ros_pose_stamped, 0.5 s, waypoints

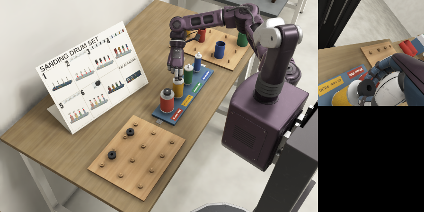R 474 -177 131, 0 0 -100, -57 82 0, 25, tips 12 20 104, 20 58 105, 5 58 105, -8 36 47, -18 35 43. Base. Camera -155 659 1107, 44 -50 -74, -75 -66 0
pose: {position: {x: 0.4742, y: -0.1772, z: 0.1309}, orientation: {x: -0.297, y: 0.955, z: 0.002, w: 0.000}}
gripper: {position: 0.0247}
thumb: {thumb_x: 0.0125, thumb_y: 0.0204, thumb_z: 0.1042}
index: {index_x: 0.0201, index_y: 0.0578, index_z: 0.1053}
middle: {middle_x: 0.0051, middle_y: 0.0577, middle_z: 0.1051}
ring: {ring_x: -0.0084, ring_y: 0.0363, ring_z: 0.0471}
little: {little_x: -0.0184, little_y: 0.0355, little_z: 0.0430}
base: {forward: 0.0000, left: 0.0000, turn_left: 0.000}

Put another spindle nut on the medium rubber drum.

pose: {position: {x: 0.4745, y: -0.1775, z: 0.1259}, orientation: {x: -0.297, y: 0.955, z: 0.002, w: 0.000}}
gripper: {position: 0.0096}
thumb: {thumb_x: 0.0147, thumb_y: 0.0397, thumb_z: 0.0982}
index: {index_x: 0.0181, index_y: 0.0473, index_z: 0.1023}
middle: {middle_x: 0.0051, middle_y: 0.0491, middle_z: 0.1021}
ring: {ring_x: -0.0086, ring_y: 0.0358, ring_z: 0.0467}
little: {little_x: -0.0180, little_y: 0.0350, little_z: 0.0430}
base: {forward: -0.0001, left: 0.0000, turn_left: 0.000}
